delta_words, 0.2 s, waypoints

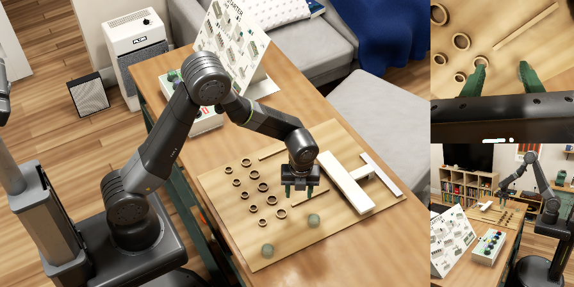R 145 1333 949, -1 100 2, 100 1 -8, 54. Base. Camera 1432, -6 75 66, 100 8 0

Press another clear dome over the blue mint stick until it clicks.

R right 30 down 8 near 39 tipaway 0 B500500500
